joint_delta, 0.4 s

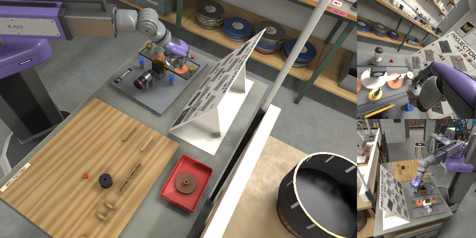R joints -54 91 124 8 -55 -13, 445 594 114, 0 0 -100, 44 90 0, 24, tips 15 28 122, 24 67 123, 6 68 123, -8 28 65, -17 31 57. Torso joints 662. Base. Camera 1033 111 842, -42 37 -83, 59 80 6

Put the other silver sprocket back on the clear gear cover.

R453492522469514556485t501514495i499493498m500492497r500500498l500500501 B500500500
